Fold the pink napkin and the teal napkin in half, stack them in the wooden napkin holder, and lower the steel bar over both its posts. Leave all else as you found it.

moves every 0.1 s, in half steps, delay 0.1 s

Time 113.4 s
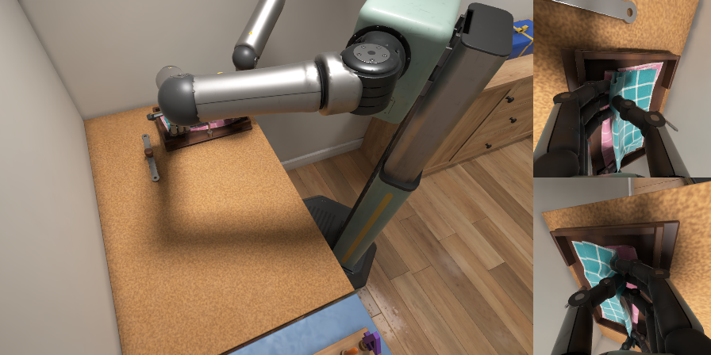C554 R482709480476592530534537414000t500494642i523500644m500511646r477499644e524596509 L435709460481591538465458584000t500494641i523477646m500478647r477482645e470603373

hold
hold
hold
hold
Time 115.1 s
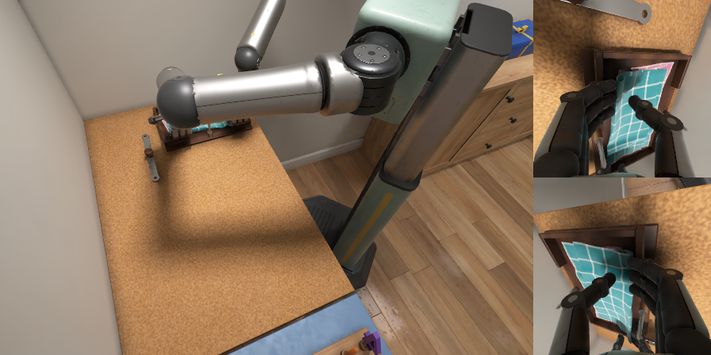C554 R484710476477594527535534413018t500481645i523515646m500517647r477517647e524597509 L437709455483592535464461585018t500518645i523483647m500483647r477483646e470602370

R511498483494500498500i500504501 L511498483493500496500
R511498483494500498500t500499500i500505501m500501500r500501500 L511498483493500496500i500499500m500499500
R511498483494500498500i500505501 L510496485491502498500
R510498485494500498500 L510496485491500498500
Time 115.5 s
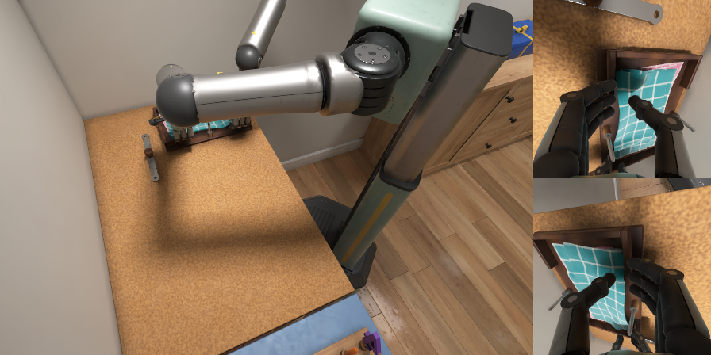C554 R486709471479595522536528411019t500481645i523517646m500517647r477517647e524597509 L439709451486595529463468587018t500519645i523483647m500483647r477482646e470601369

R510498485493500496500i500501500 L512496486493500496500
R512494486494500495500t500498500m500501500r500501500 L511494483491500495500t500502500i500499500m500499500r500499500
R511478483492500494500t500497500i500502500m500503500r500503500 L511478481489500494500t500504500i500497500m500497500r500497500
R511458481491500492500t500499500i500501500m500501500r500501500 L513460482487500494500t500502500i500499500m500499500r500499500
